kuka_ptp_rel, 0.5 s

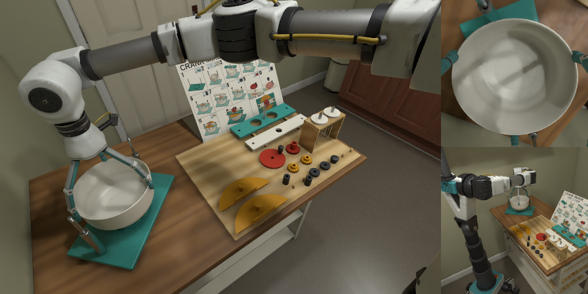R joints 83 19 -92 56 -94 83 72, 654 -54 127, 0 0 -100, -83 56 0, 175, tips 0 -104 194, 88 51 194, -90 52 194. Torso joints 490. Base. Camera 216 132 616, 35 -62 -70, -89 -45 -5

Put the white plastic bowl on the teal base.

PTP_REL {A1 -0.95, A2 -0.34, A3 -0.23, A4 -0.84, A5 -0.38, A6 -0.98, A7 -0.40}
SET_index({index_x 1.0, index_y 0.2, index_z 0.0})
SET_middle({middle_x -1.4, middle_y -0.4, middle_z 0.0})
